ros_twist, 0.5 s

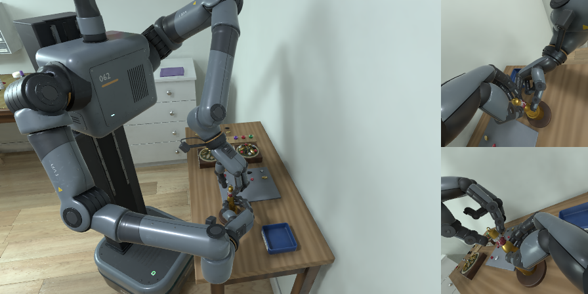R 501 -26 838, -66 70 -26, 73 69 0, 16, tips 17 29 123, 25 61 124, 6 62 124, -14 43 57. L 491 -22 899, 0 0 -100, -99 11 0, 22, tips 17 -27 124, 25 -66 125, 6 -66 125, -13 -40 66. Base. Camera 709 -512 1441, -37 72 -59, 89 45 0

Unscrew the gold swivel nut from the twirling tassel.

right_twist: {linear: {x: 0.000, y: 0.000, z: 0.000}, angular: {x: 0.00, y: 0.00, z: 0.00}}
right_gripper: {position: 0.001}
right_thumb: {thumb_x: 0.000, thumb_y: 0.000, thumb_z: 0.000}
right_index: {index_x: 0.000, index_y: 0.000, index_z: 0.000}
right_middle: {middle_x: 0.000, middle_y: 0.000, middle_z: 0.000}
right_ring: {ring_x: 0.000, ring_y: 0.000, ring_z: 0.000}
left_twist: {linear: {x: 0.001, y: -0.002, z: 0.000}, angular: {x: -0.01, y: 0.00, z: 0.07}}
left_gripper: {position: 0.012}
left_thumb: {thumb_x: 0.000, thumb_y: -0.010, thumb_z: 0.000}
left_index: {index_x: 0.001, index_y: 0.011, index_z: -0.001}
left_middle: {middle_x: 0.000, middle_y: 0.014, middle_z: -0.002}
left_ring: {ring_x: 0.000, ring_y: 0.000, ring_z: 0.000}
cmd_vel: {linear: {x: 0.000, y: 0.000}, angular: {z: 0.000}}
